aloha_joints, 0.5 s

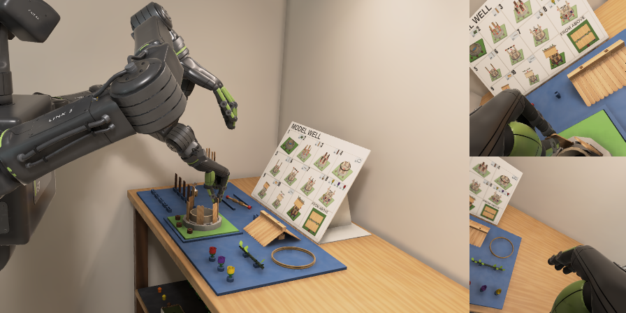R joints 116 15 -72 100 -99 106 -99, 426 9 393, 0 0 -100, 100 0 0, 96, tips 15 -12 123, 21 106 124, 4 106 125, -13 107 122, -28 104 102. L joints 93 69 -107 112 45 -62 79, 510 358 91, 6 1 -100, -93 -36 -6, 0, tips 15 -38 125, 17 -51 125, 6 -44 66, -10 -41 59, -22 -40 54. Torso joints 410. Base. Camera 330 -1023 601, 16 95 -26, 99 -15 4
[1.627, 1.207, -1.868, 1.947, 0.781, -1.089, 1.379, 0.00, 0.015, -0.038, 0.125, 0.017, -0.051, 0.125, 0.006, -0.044, 0.066, -0.010, -0.041, 0.059, -0.022, -0.040, 0.054, 2.021, 0.267, -1.263, 1.739, -1.721, 1.851, -1.720, 1.00, 0.015, -0.012, 0.123, 0.021, 0.106, 0.124, 0.004, 0.106, 0.125, -0.013, 0.107, 0.122, -0.028, 0.104, 0.102, 0.410, 0.000, 0.000, 0.000]

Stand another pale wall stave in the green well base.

[1.623, 1.205, -1.869, 1.944, 0.776, -1.086, 1.383, 0.00, 0.015, -0.039, 0.125, 0.017, -0.052, 0.125, 0.006, -0.044, 0.066, -0.010, -0.041, 0.060, -0.021, -0.040, 0.054, 2.021, 0.267, -1.263, 1.739, -1.721, 1.851, -1.720, 1.00, 0.015, -0.012, 0.123, 0.021, 0.106, 0.124, 0.004, 0.106, 0.125, -0.013, 0.107, 0.122, -0.028, 0.104, 0.102, 0.410, 0.000, 0.000, 0.000]
